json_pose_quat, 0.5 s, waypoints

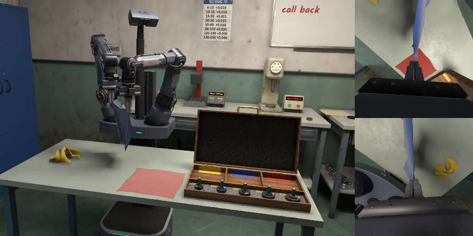R 340 -50 316, 1 0 -100, 70 -71 1, 2. L 505 111 313, 1 -1 -100, -70 71 -1, 2. Base. Camera 1871 603 636, -96 -17 -24, -18 98 3
{"right": {"position": [0.340, -0.050, 0.316], "rotation": [0.003, 0.925, 0.380, 0.004], "gripper": 0.002}, "left": {"position": [0.505, 0.111, 0.313], "rotation": [0.004, -0.378, 0.926, -0.005], "gripper": 0.002}, "base": [0.000, 0.000, 0.000]}

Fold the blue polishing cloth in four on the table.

{"right": {"position": [0.421, -0.133, 0.264], "rotation": [-0.001, 0.926, 0.378, -0.001], "gripper": 0.000}, "left": {"position": [0.586, 0.034, 0.261], "rotation": [0.000, -0.377, 0.926, 0.000], "gripper": 0.000}, "base": [0.000, 0.000, 0.001]}
